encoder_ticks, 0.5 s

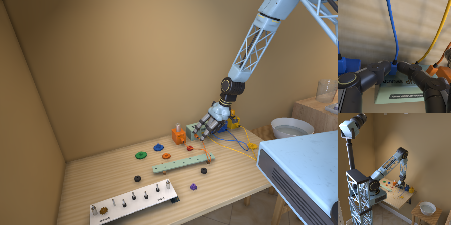R joints 7 49 20 116 -4 5 -105, 675 171 46, 18 27 -94, -42 89 18, 8, tips 0 -18 175, 30 96 176, 0 13 177, -30 96 176. Torso joints 587. Camera -198 491 610, 90 -9 -43, -14 -99 -7
2129,2610,2278,3362,2003,2102,849,8,0,-18,175,30,96,176,0,13,177,-30,96,176,587

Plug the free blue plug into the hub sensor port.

2133,2608,2283,3373,1998,2088,846,0,0,6,164,30,94,177,0,-22,157,-30,94,176,587
